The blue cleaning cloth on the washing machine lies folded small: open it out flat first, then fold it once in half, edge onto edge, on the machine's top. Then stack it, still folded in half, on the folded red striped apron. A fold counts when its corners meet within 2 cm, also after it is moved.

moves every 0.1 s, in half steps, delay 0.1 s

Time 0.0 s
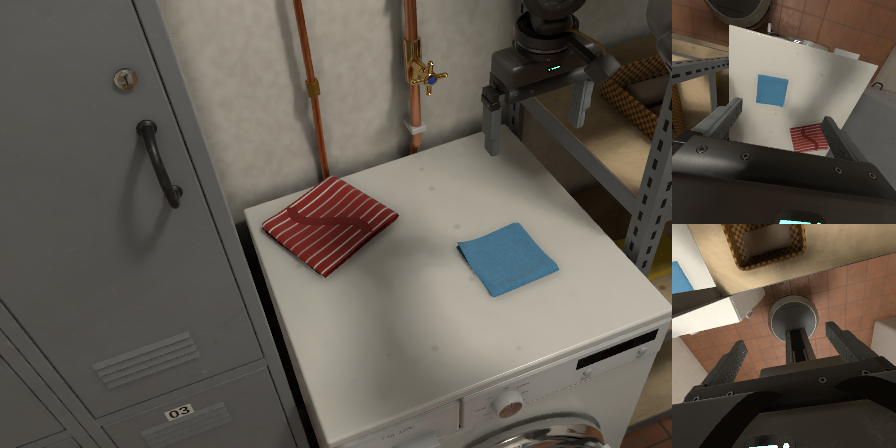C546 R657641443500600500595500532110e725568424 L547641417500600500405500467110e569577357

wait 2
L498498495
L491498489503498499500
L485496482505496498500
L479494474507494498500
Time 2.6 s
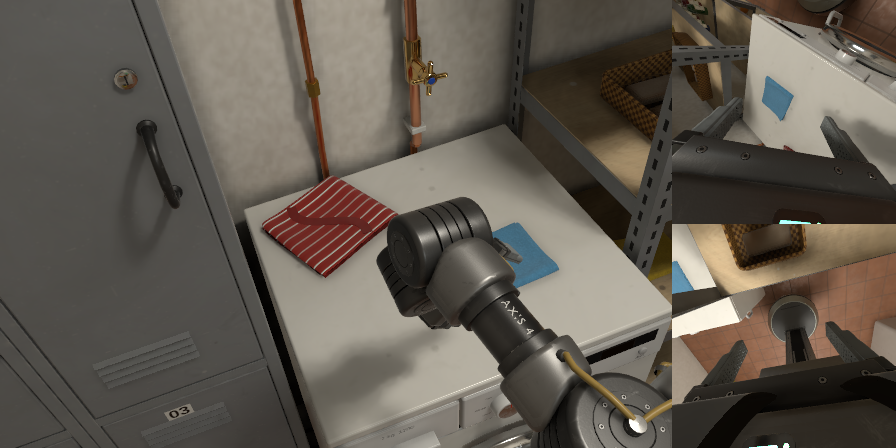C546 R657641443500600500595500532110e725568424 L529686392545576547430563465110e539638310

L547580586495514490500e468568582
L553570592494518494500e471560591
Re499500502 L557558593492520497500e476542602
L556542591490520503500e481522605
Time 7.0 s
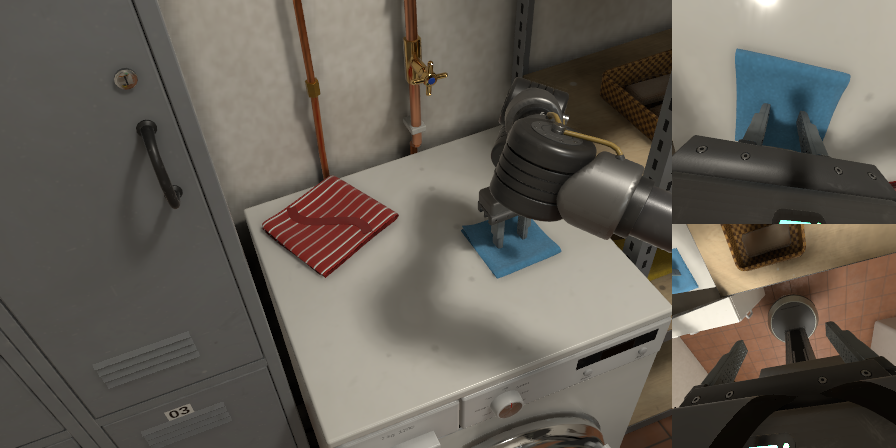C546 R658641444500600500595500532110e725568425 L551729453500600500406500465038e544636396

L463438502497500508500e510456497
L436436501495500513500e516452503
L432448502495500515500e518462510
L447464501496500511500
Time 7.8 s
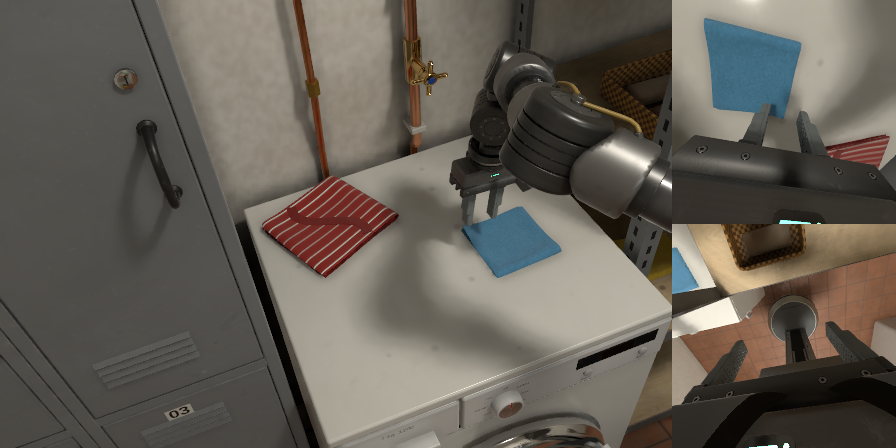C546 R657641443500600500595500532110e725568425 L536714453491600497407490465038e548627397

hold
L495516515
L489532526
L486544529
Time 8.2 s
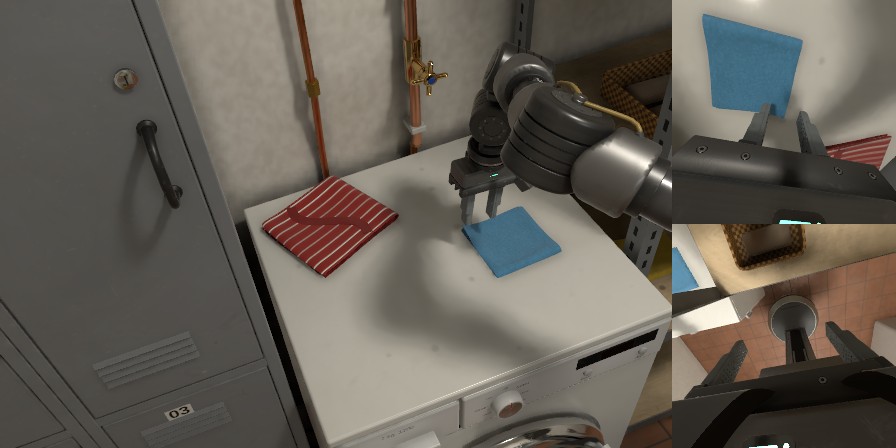C546 R657641443500600500595500532110e725568425 L536716455491600497407490465038e548627398

L489544526
L492540516
L497534508
L499532502
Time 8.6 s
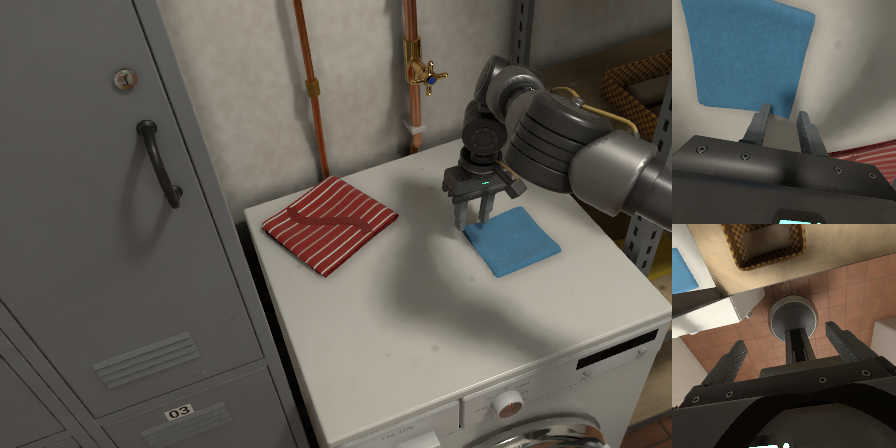C546 R657641443500600500595500532110e725568425 L534725459491600496407490465038e550634404

L499530502
L500520500
hold
hold
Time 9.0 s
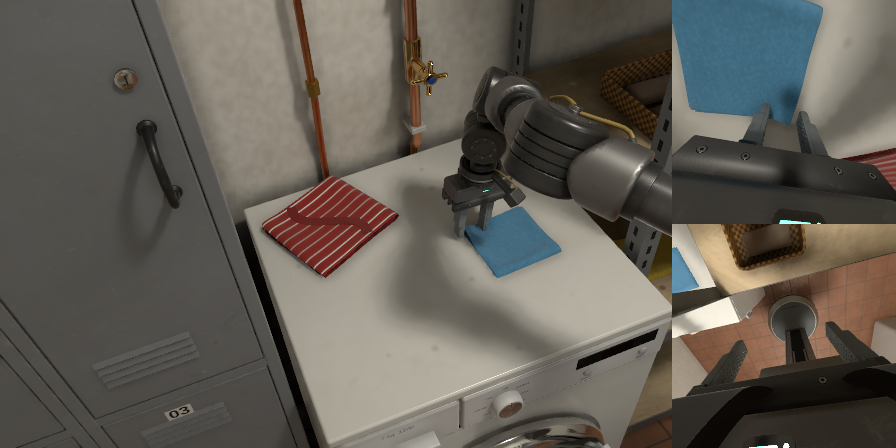C546 R658641443500600500595500532110e725568425 L534729459491600497407490465038e550637405

hold
L504504501497500501492
L506502502497500501485
L509502503
L508502501500500500490
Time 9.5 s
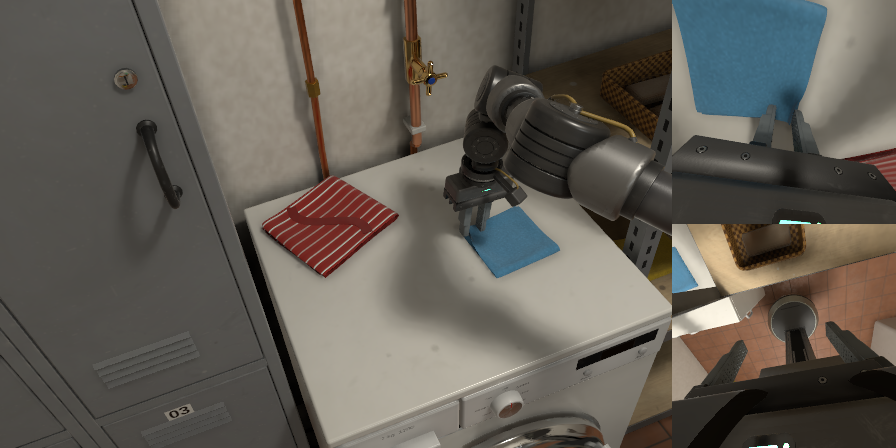C546 R658641443500600500595500532110e725568425 L535729460491600497407490465023e551637406

L510502501500500500490
L508502501500498500494
L509502503
L509502505
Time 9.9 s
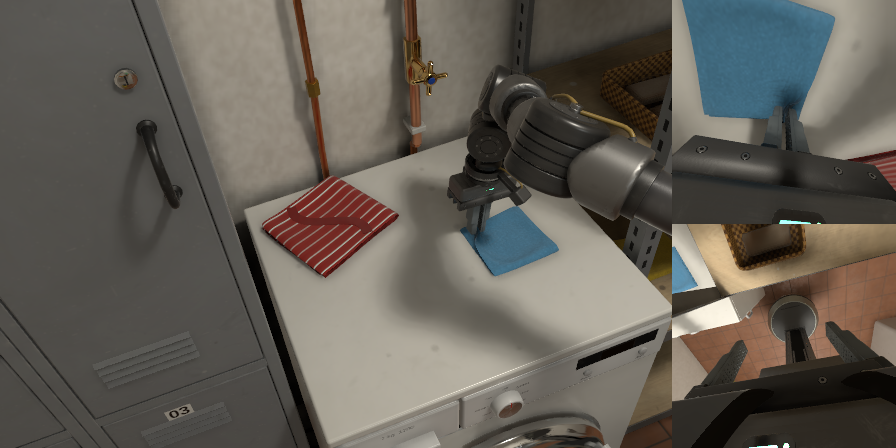C546 R657641443500600500595500532110e725568425 L536729460491600497407490464007e551637406

L509502505
L509502503
hold
hold
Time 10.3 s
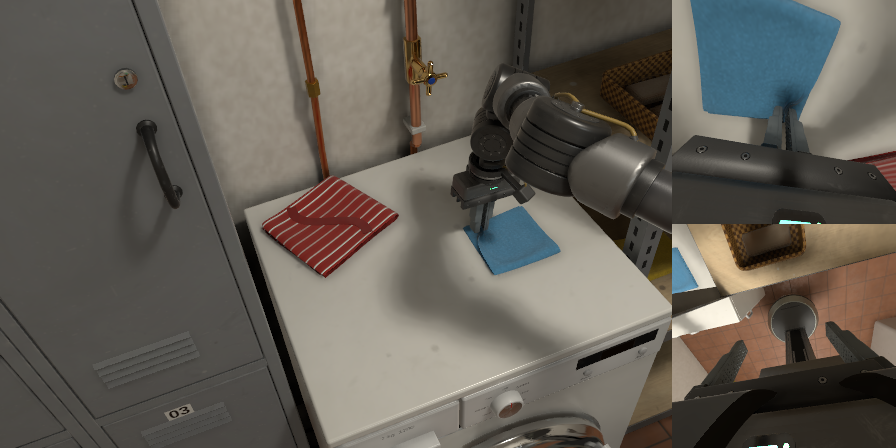C546 R657641443500600500595500532110e725568425 L538729461491600497407490464007e551637407

L502490501
L502478501
L500470500e504476499
L500472500
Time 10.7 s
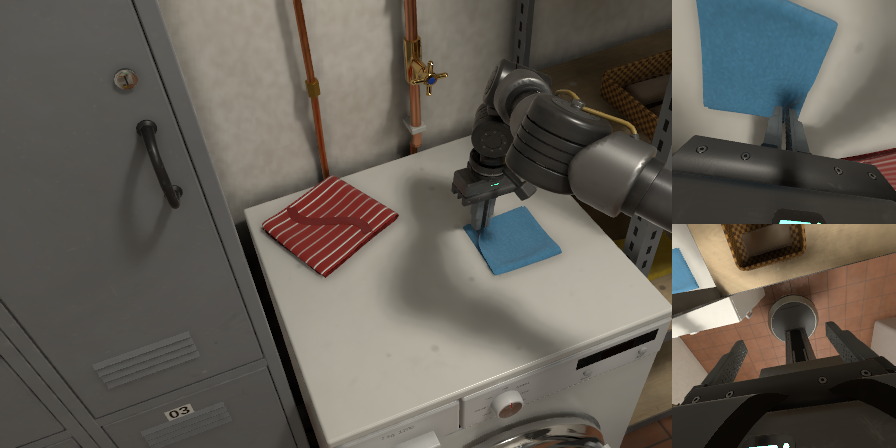C546 R657641443500600500595500532110e725568425 L538726461491600497407490464007e551636407

L501482498
hold
L500498500
hold
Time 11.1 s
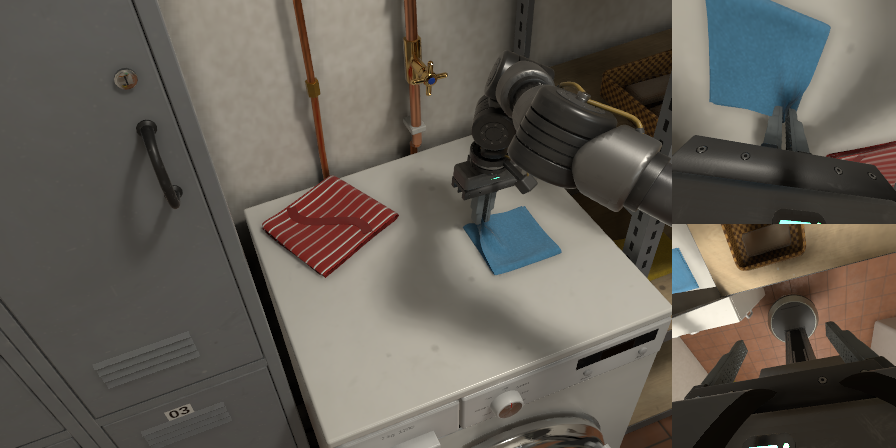C546 R657641443500600500595500532110e725568425 L538723461491600497407490464007e552633406

hold
hold
L515486494514530496500
L530470487528560493500e438488403
L539458478538578488500e426494371
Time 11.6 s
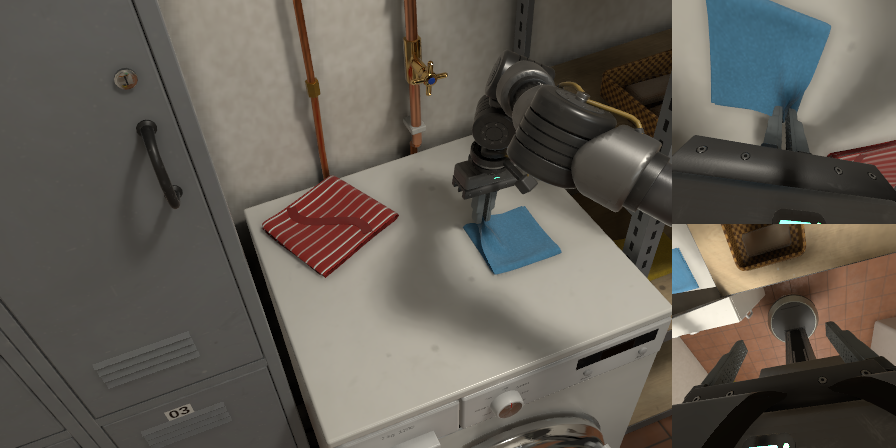C546 R658641444500600500595500532110e725568425 L539723461491600500405492470007e550632404

L542454470538584488500
L547454461534588486500
L550456454529592489495
L543464449521592488500
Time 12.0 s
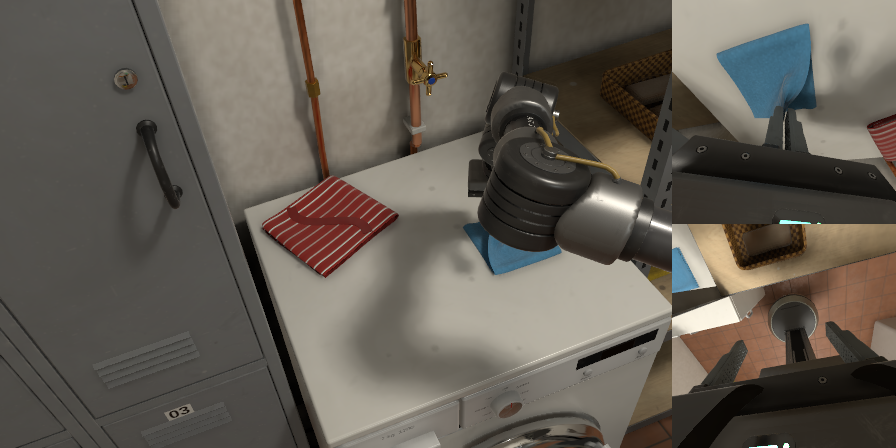C546 R657641443500600500595500532110e725568425 L547714455507597525403500525005e537632379

L536472445514592490500
L528482444510594491500
L522490442505596491500
L520496441501598496500
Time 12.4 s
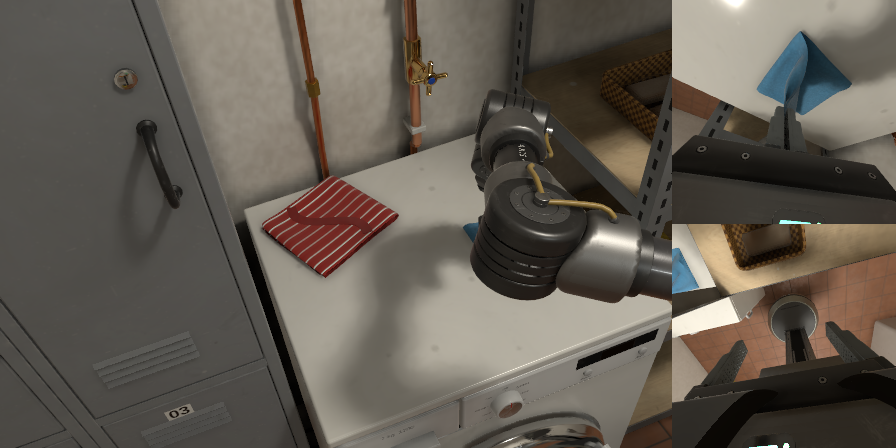C546 R657641443500600500595500532110e725568425 L555708444530592524437500578003e533633366

L520500441502598501500
L521504439501598504500
L515510438499598508500
L509520436502596513500
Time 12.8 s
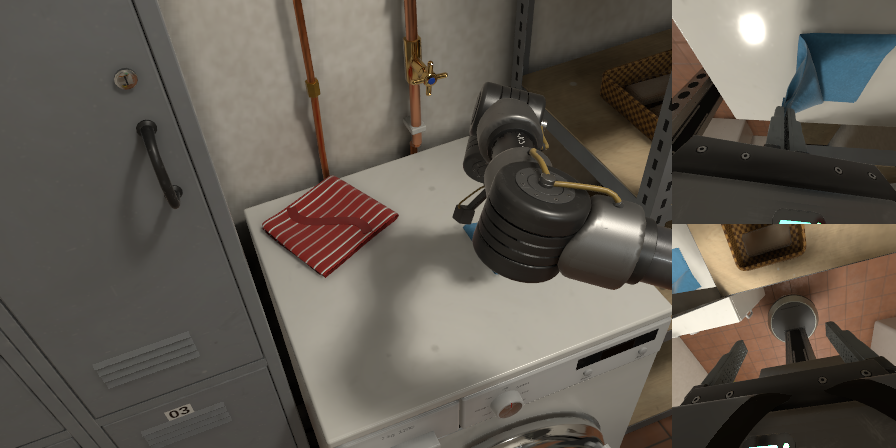C546 R657641443500600500595500532110e725568425 L559708432540592501499499600003e535629370

L503528436507592517500e511474510
L495536435514590522500
L487544434518588523500
L476554441522580522500
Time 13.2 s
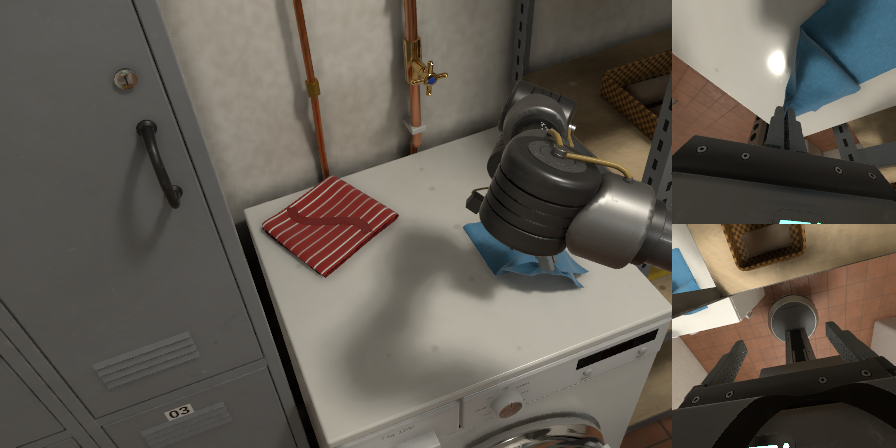C546 R657641444500600500595500532110e725568425 L559713420523596484560499580003e537624373

L467558453527568520500e473548431
L466554463526556515500
L470546471523546512500
L483528482514530507500
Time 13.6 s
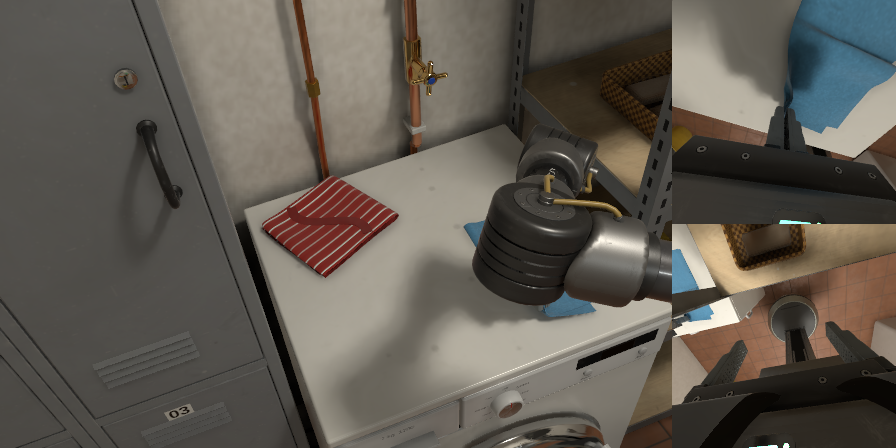C546 R657641443500600500595500532110e725568425 L555723410505600492589499546003e533632361

hold
hold
Le499506502
hold
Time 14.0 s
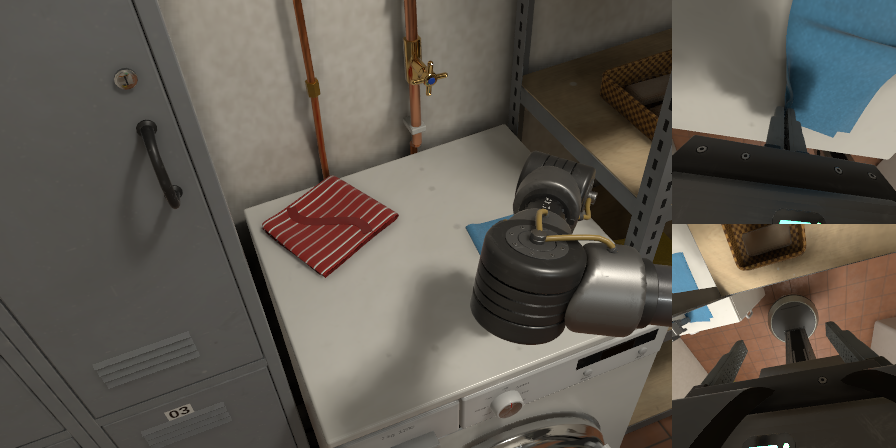C546 R657641443500600500595500532110e725568424 L551728407500600500595500530003e531636355

hold
hold
L500498500500500500510
L500498500500500500515
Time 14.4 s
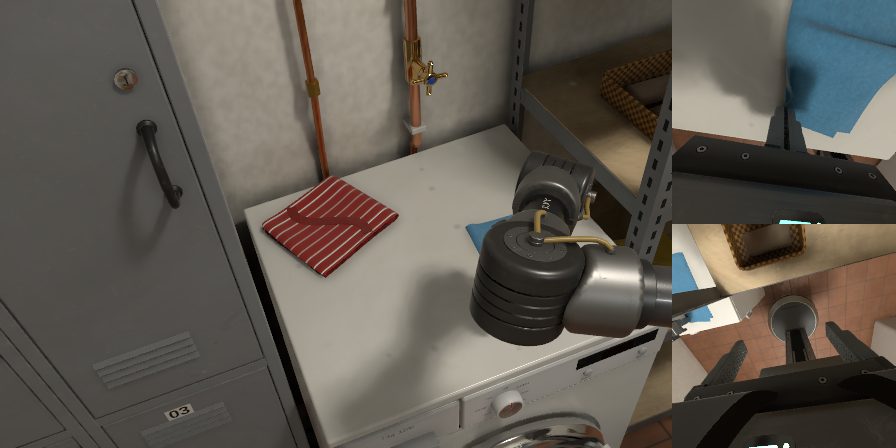C546 R657641443500600500595500532110e725568425 L551728407500600500595500530003e531637355

L500496500
L500492500
L500470500502500505500
L502448507506498508500
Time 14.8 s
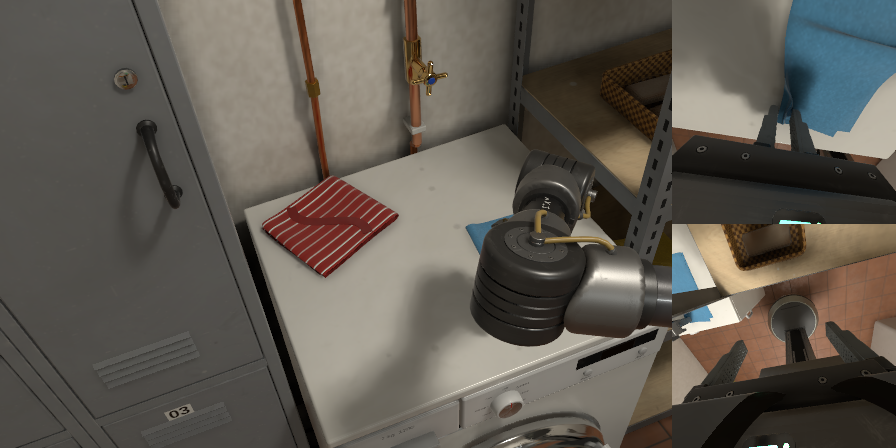C546 R657641443500600500595500532110e725568425 L551727407500600500595500530018e531636354

L507444541509486510500
L512456576510472508506
L515474604506462506500
L517488616505458504500e529464612
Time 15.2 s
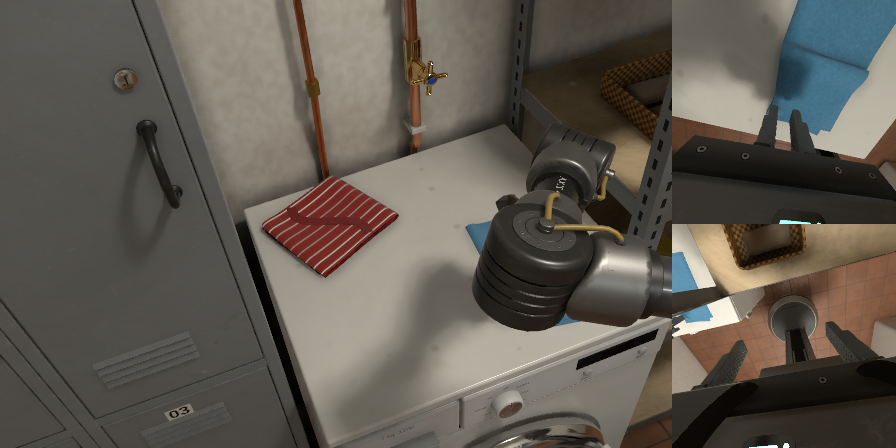C546 R657641443500600500595500532110e725568425 L552718414494600505592503539018e533631358

L517496618506458502500e538470612
L517496618508456503506
L517494616508456503500
L517496616508458503500
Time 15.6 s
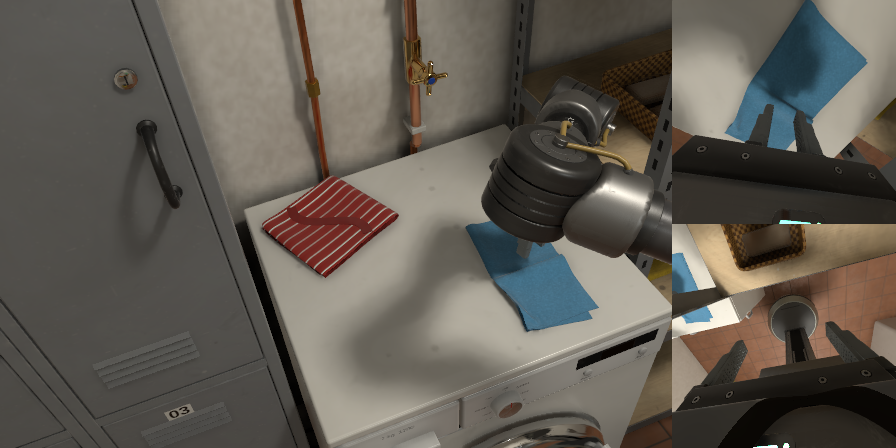C546 R657641443500600500595500532110e725568425 L556716438490599506576503564030e540625381

L517496618508458503500
L517498611508458503504
L514496594508466503500
L509496566506476502500e541502554
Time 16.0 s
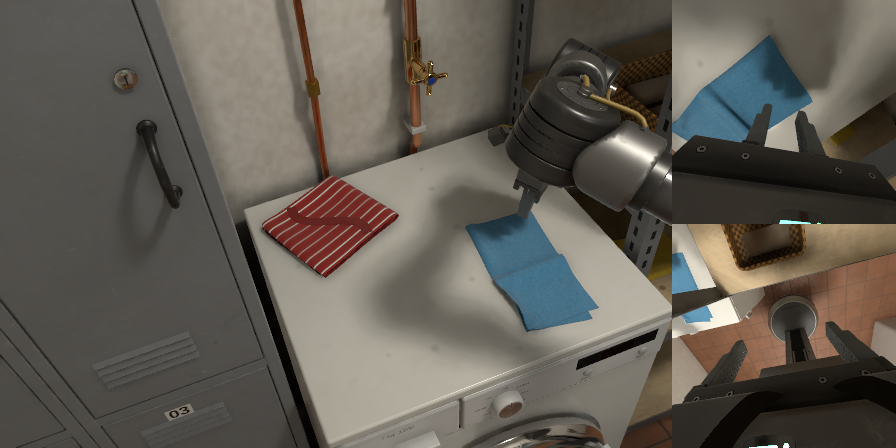C546 R657641443500600500595500532110e725568424 L559715461487599508554501584034e551625401

L504498533504486501500e524496527
L501498511e508498509
hold
hold
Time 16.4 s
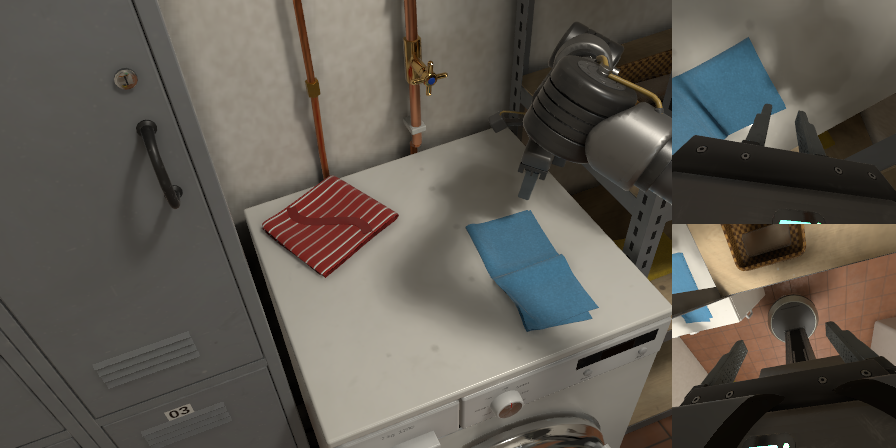C546 R657641443500600500595500532110e725568425 L561715470485599508544499590034e557626409

hold
L497526501500508500500
L496548501500514500500
L494558498500514500500
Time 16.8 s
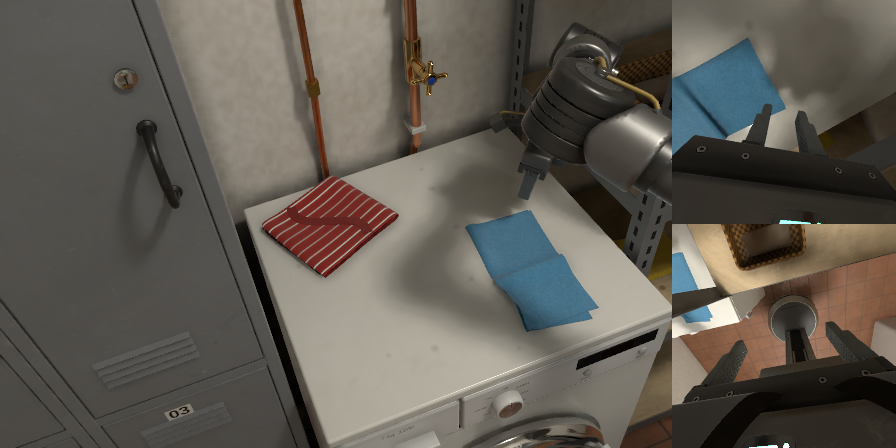C546 R657641443500600500595500532110e725568425 L560716470485598509545499589034e556626409

L496550501500510500500
L498542499
L500534500
L499520497
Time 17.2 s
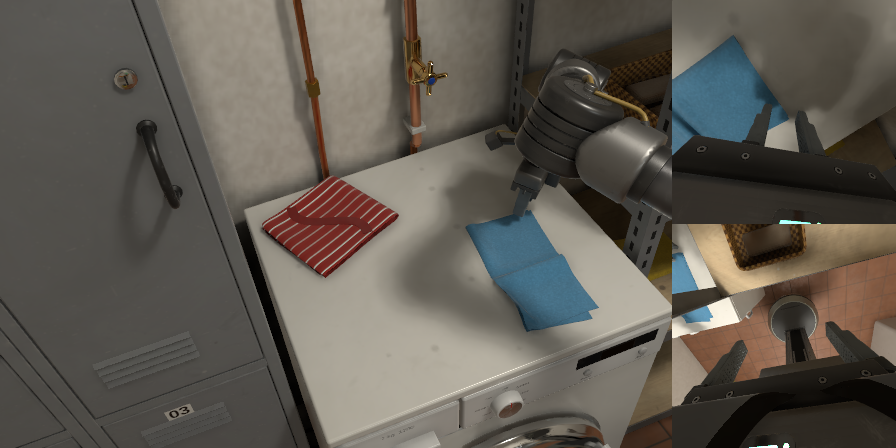C546 R657641443500600500595500532110e725568425 L559727470486599509552499586034e555633410

L496508492500500500492
L495502490
L495500490500500500483
L496500492
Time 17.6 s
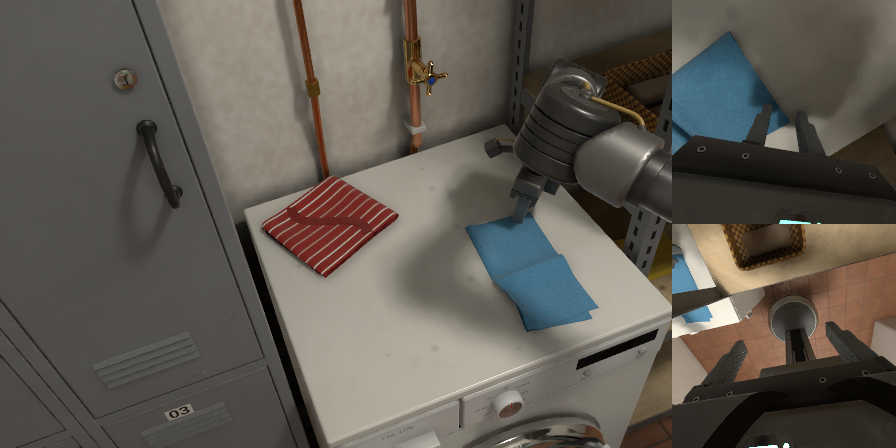C546 R657641443500600500595500532110e725568425 L559729469486599509552499586028e554634409

L496500494500500500492
L496500492
L496500492500500500495
hold
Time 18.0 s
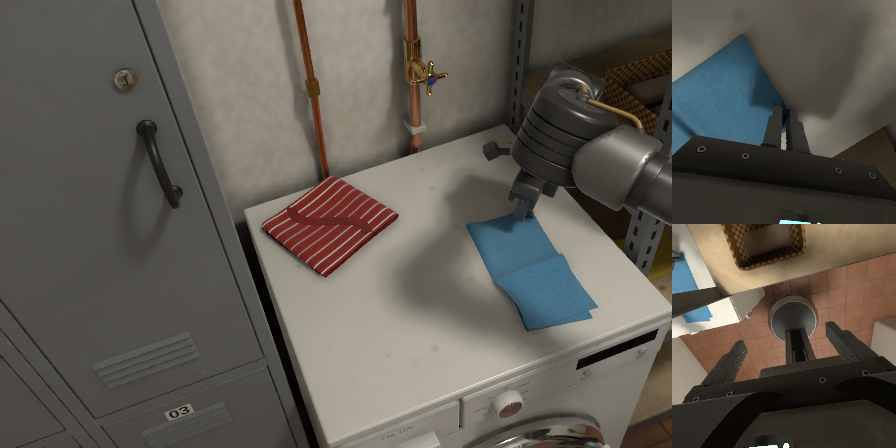C546 R657641443500600500595500532110e725568425 L558729467486599509552499586008e553634408

L499500497
hold
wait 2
L498498499
L499492497
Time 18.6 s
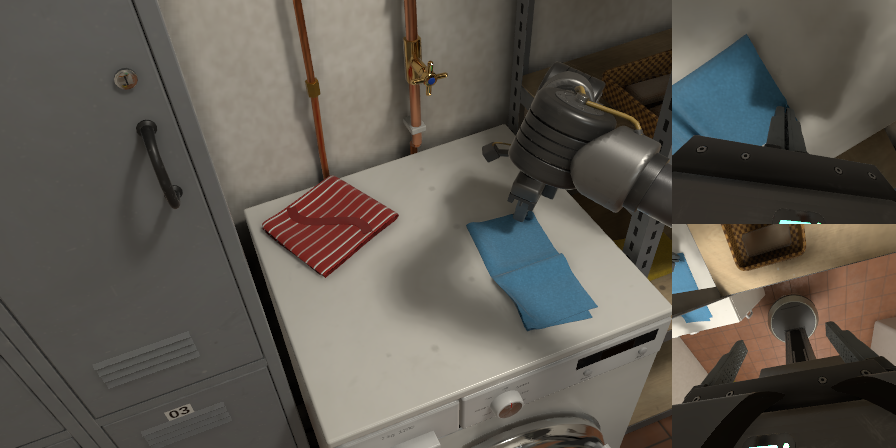C546 R657641443500600500595500532110e725568425 L558729466486599509552499586002e552634407

L498482495
L496476494
L496476494
L499486496
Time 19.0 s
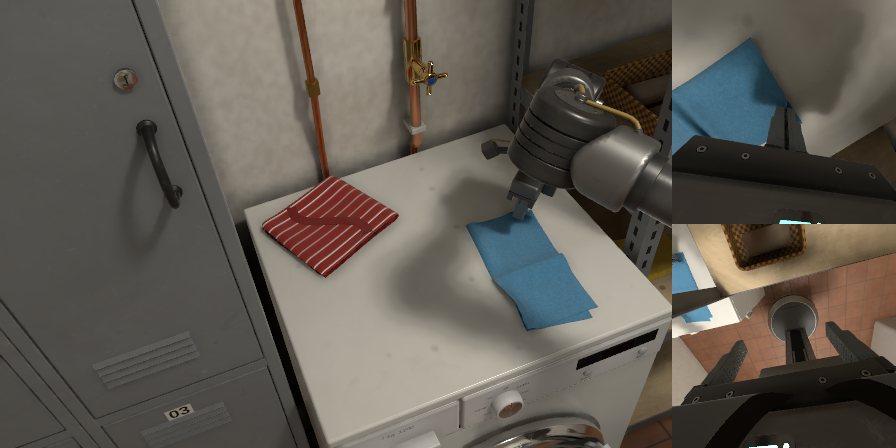C546 R657641443500600500595500532110e725568425 L557727466486599509552499586002e552633406

hold
L500500500
hold
hold
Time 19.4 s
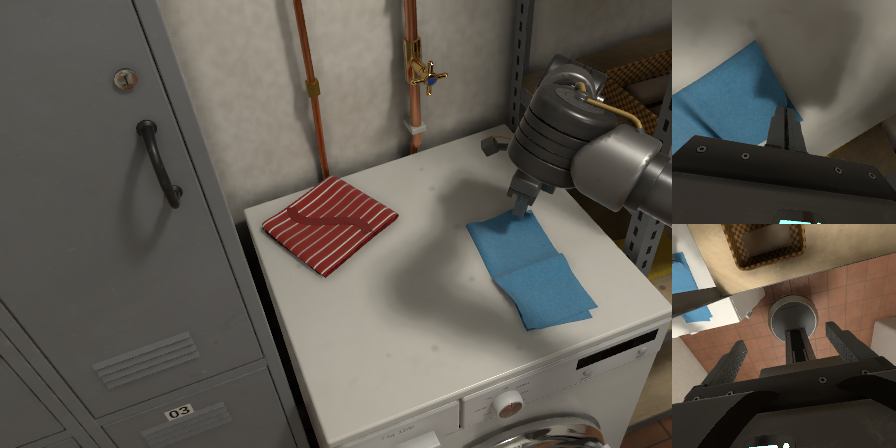C546 R657641443500600500595500532110e725568425 L557725465486599509552499586002e551632405

L498494474500502500500e490484480
L493486447500506500500e474478453
L481472420499516502500e458480426
L469464405497524501500e451480407
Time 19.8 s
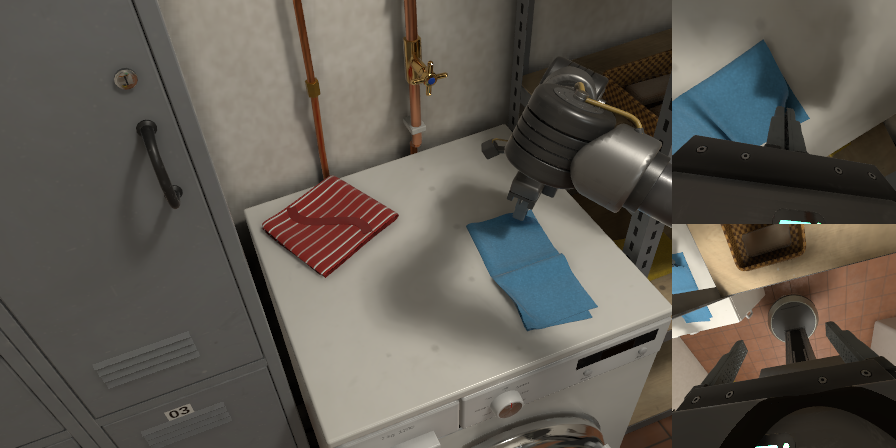C546 R657641444500600500595500532110e725568425 L556724461486598510553499585002e549629401

L460456402496530501500e455476398
L454450406493534502500
L444448415492540504500
L433452424492548504500
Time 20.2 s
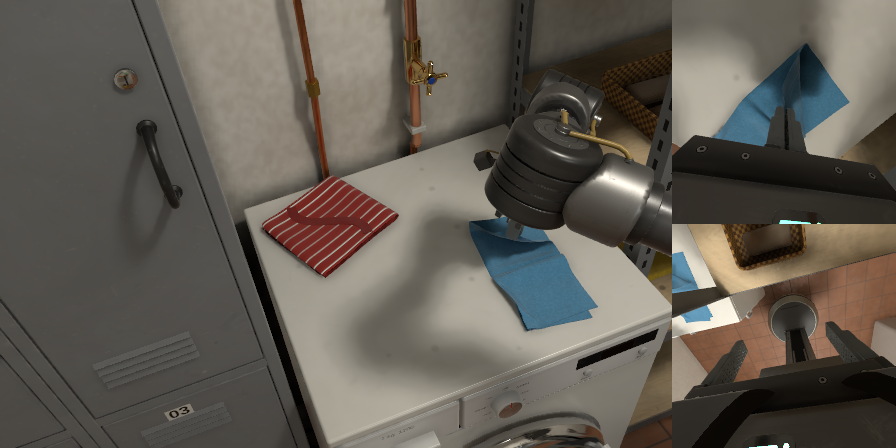C546 R657641443500600500595500532110e725568425 L549715442486599511569502573002e540625381

L415468446492554504500
L398486469492560504500
L394502502492564506500e498502493
L396510526491568508500e504506527
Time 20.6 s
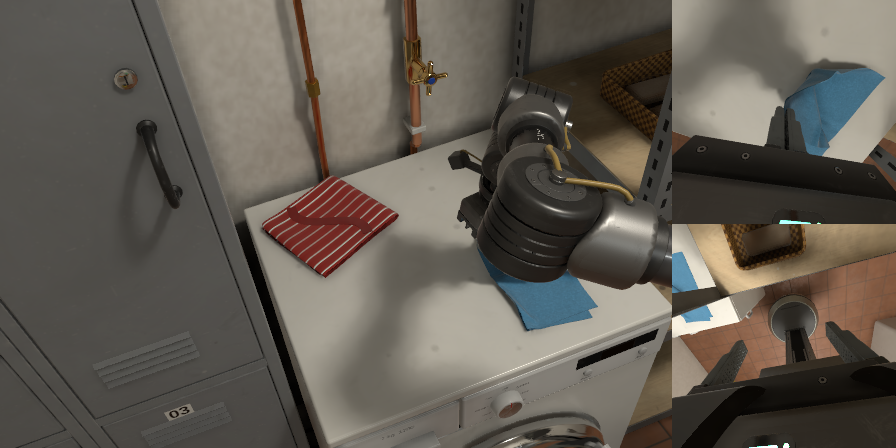C546 R657641443500600500595500532110e725568425 L533709430488599511590506544002e535626365

L408520547491568508500e507518555
L419530557492568506500e510532571
L437534555494558506500e511534572
L455530546496544505500e512532559
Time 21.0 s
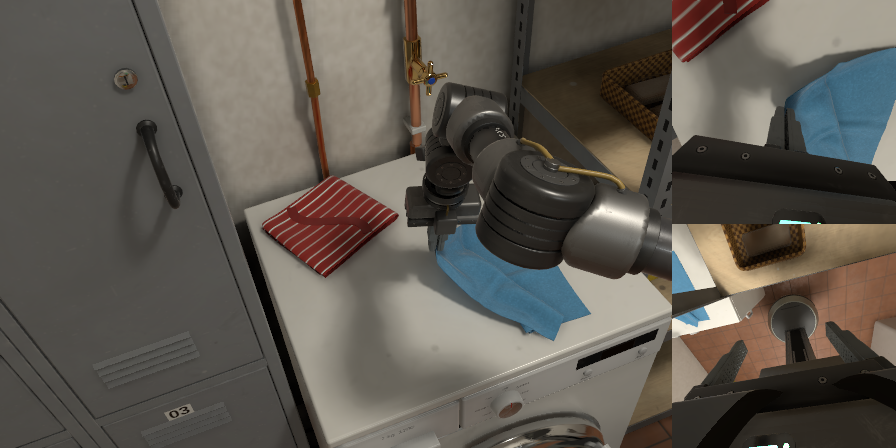C546 R657641443500600500595500532110e725568425 L514712437490599509599510499002e536629374

L480518529499526504500e507522536
hold
L501498503
hold
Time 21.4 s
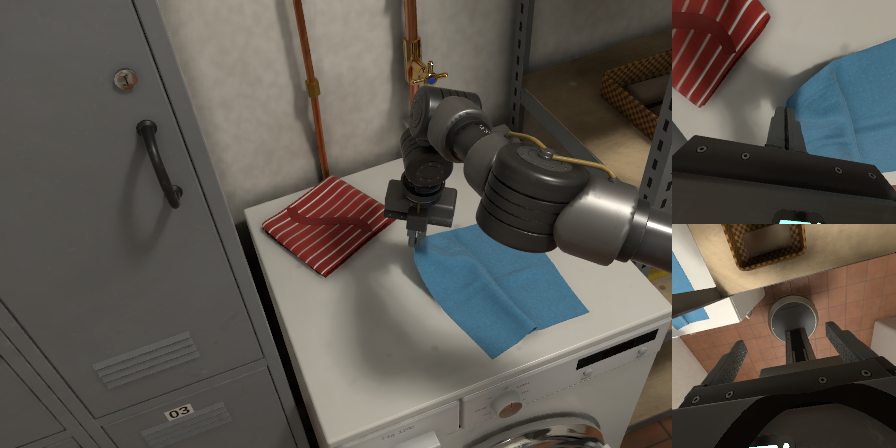C546 R657641443500600500595500532110e725568425 L508717443490599509597512478002e538633382

hold
hold
L488502517499506502500
L474506533501512504500
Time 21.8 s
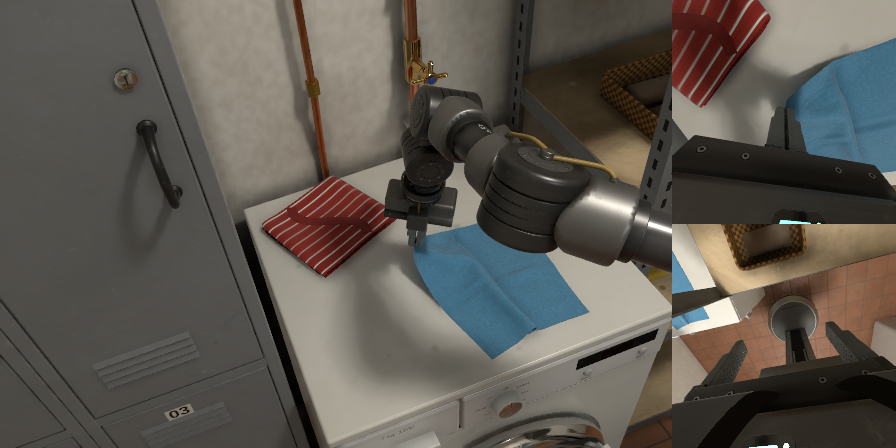C546 R657641443500600500595500532110e725568425 L508716444489599510597513478002e538633382

L464526543501518509500e516528552
L462548542501522511500e514546547
L474556527501522509500e503550522
L487550508502516507500e494540500
